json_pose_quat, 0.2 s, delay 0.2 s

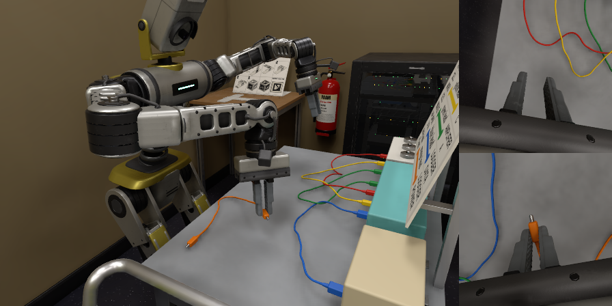R 447 -176 920, 13 -14 -98, -71 -70 0, 11. L 415 294 1028, 29 1 -96, 1 -100 -1, 25. Base. Camera 701 -727 1292, -49 79 -37, 86 51 -3
{"right": {"position": [0.447, -0.176, 0.920], "rotation": [0.039, 0.918, -0.385, 0.087], "gripper": 0.011}, "left": {"position": [0.415, 0.294, 1.028], "rotation": [0.004, -0.989, -0.004, -0.145], "gripper": 0.025}, "base": [0.000, 0.000, 0.000]}

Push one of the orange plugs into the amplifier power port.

{"right": {"position": [0.490, -0.154, 0.917], "rotation": [0.024, 0.959, -0.266, 0.091], "gripper": 0.000}}
